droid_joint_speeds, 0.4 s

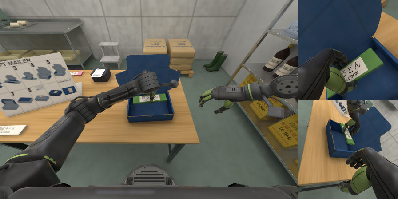R joints 39 90 -35 123 115 -54 -34, 372 -278 168, 7 12 -99, 51 85 14, 52, tips 15 13 124, 21 80 126, 4 80 125, -12 81 122, -27 83 109. L joints 65 13 -66 106 31 -107 74, 480 -10 117, 0 -1 -100, -100 -6 0, 48, tips 16 -17 124, 21 -80 125, 4 -81 125, -13 -81 121, -27 -76 110. Torso joints 351. Base. Head 0 49. Camera 100 -3 537, 66 0 -75, 0 -100 0

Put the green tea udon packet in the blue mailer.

[0.00, 0.00, 0.00, 0.00, 0.00, 0.00, 0.00, 0.46, 0.000, 0.000, 0.000, 0.000, 0.000, 0.000, 0.000, 0.000, 0.000, 0.000, 0.000, 0.000, 0.000, 0.000, 0.000, -0.03, 0.01, -0.05, -0.02, -0.04, 0.05, 0.03, 0.65, 0.000, 0.000, 0.000, 0.000, 0.000, 0.000, 0.000, 0.000, 0.000, 0.002, 0.002, 0.001, 0.000, 0.000, 0.000, -0.001, 0.000, 0.000, 0.000, 0.00, 0.00]
